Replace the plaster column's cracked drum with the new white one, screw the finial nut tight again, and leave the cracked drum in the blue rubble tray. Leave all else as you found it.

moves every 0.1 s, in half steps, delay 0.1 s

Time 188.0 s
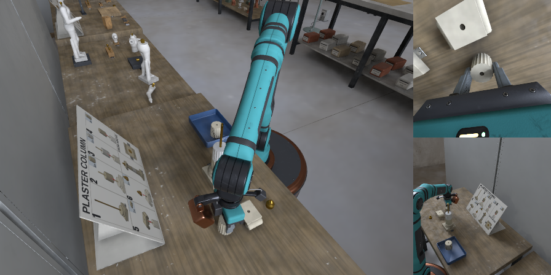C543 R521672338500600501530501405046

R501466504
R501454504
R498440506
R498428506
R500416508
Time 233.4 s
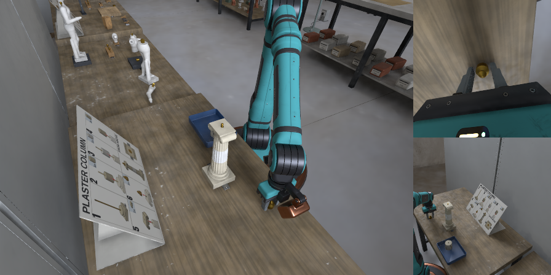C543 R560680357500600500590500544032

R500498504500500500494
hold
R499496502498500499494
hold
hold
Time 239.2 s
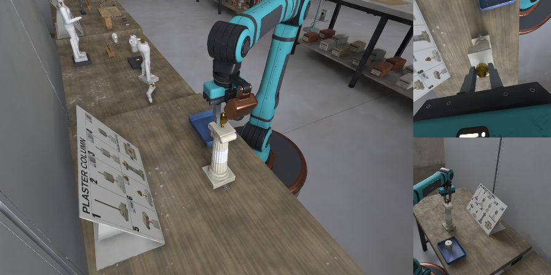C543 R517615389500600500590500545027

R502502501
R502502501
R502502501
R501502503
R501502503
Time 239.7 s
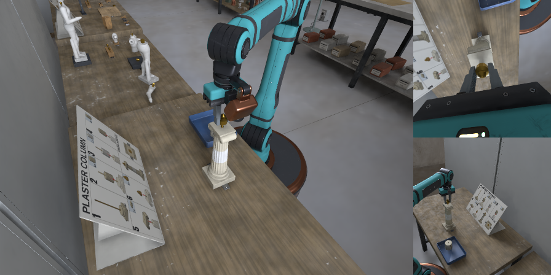C543 R518615389500600500590500545027

hold
R502500501
R502500501
R502502501
hold
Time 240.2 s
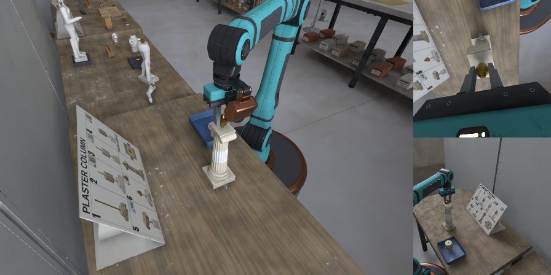C543 R518616389500600500590500545027

R502500501
R502500501
hold
R501502503
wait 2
R500500500
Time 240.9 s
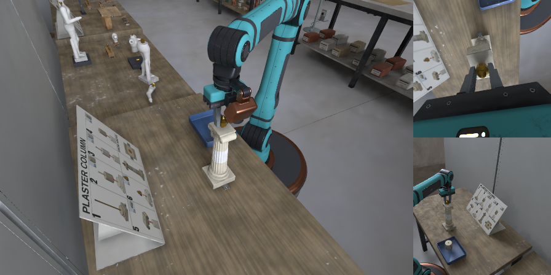C543 R518617389500600500590500545027

R500500500
hold
R501500503
R501502503
hold
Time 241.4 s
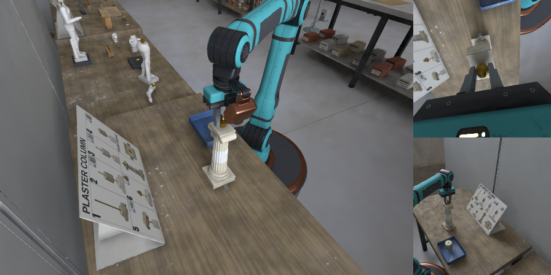C543 R517618389500600500590500545027

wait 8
R501498503500500500506
hold
hold
hold
R502496501
hold
hold
R500496500500506500500
R500496500500518500500
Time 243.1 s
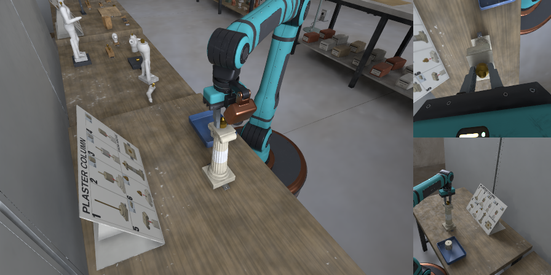C543 R518618389500600500590500545027

R500496500500530500500
R502496501500538500500
R501496503500540500500
R501496503500540500500
R501496502500540500500
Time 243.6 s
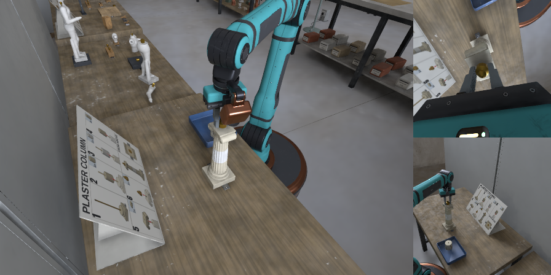C543 R518618389500600500597500524027

R502496502500540500500
R502496502500540500500
R502496502500540500500
R502496502500540500500
R502496502500540500500
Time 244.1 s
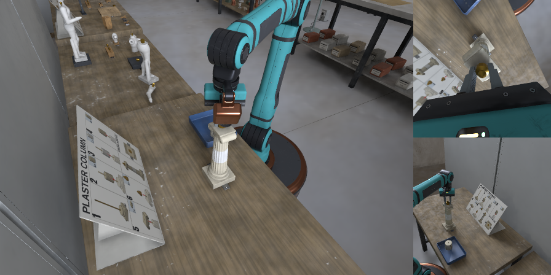C543 R518618389500600500600500495027

R502498502500540500500
R502498502500540500500
R502496502500540500500
R502496501500540500500
R501496502500540500500
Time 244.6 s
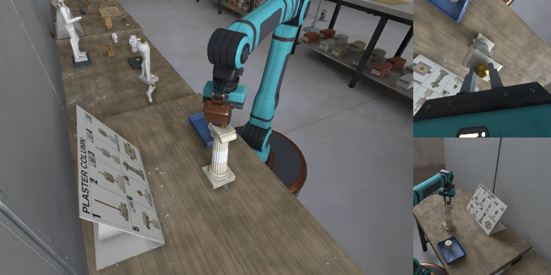C543 R518618389500600500594500466027

R501496502500540500500
R501496502500534500500
R501496502500522500500
hold
hold
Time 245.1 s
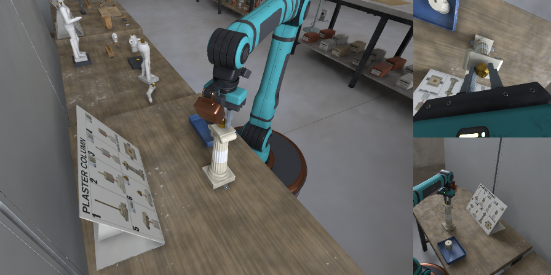C543 R518618389500600500584500445027

hold
R501496502500502500500
R501496502500526500500
R501496502500558500500
R501498502500586500500
R501498502500596500500
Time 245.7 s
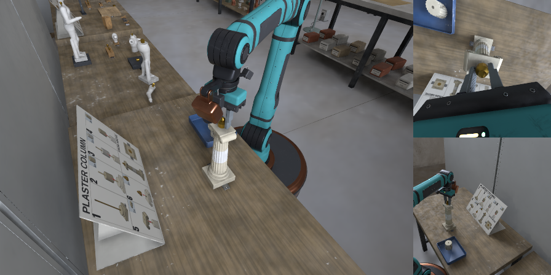C543 R518618389500600500571500430027

R501498501500600500500
R502496501500600500500
R502496501500600500500
R502496501500600500500
R502496500500600500500
